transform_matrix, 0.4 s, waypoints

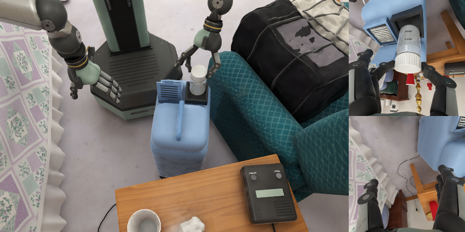R 480 -118 157, 14 4 -99, 25 97 7, 126, tips 0 -75 145, 23 74 147, 0 74 147, -23 74 147. L 446 242 133, 43 -34 -83, 62 78 0, 50, tips 0 37 145, 23 -78 145, 0 -31 146, -23 -78 145. Camera 965 53 879, -44 8 -90, 21 98 -2
right matrix: -0.958 0.253 0.135 0.480 0.260 0.965 0.036 -0.118 -0.122 0.070 -0.990 0.157; gripper: 0.126; thumb: 0.000 -0.075 0.145; index: 0.023 0.074 0.147; middle: 0.000 0.074 0.147; ring: -0.023 0.074 0.147
left matrix: -0.654 0.620 0.434 0.446 0.515 0.785 -0.344 0.242 -0.554 -0.001 -0.832 0.133; gripper: 0.050; thumb: 0.000 0.037 0.145; index: 0.023 -0.078 0.145; middle: 0.000 -0.031 0.146; ring: -0.023 -0.078 0.145

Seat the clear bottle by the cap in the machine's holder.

right matrix: -0.958 0.253 0.136 0.480 0.260 0.965 0.038 -0.119 -0.121 0.071 -0.990 0.157
left matrix: -0.653 0.619 0.436 0.446 0.515 0.785 -0.345 0.242 -0.556 -0.001 -0.831 0.132; gripper: 0.035; thumb: 0.000 0.023 0.142; middle: 0.000 -0.010 0.141
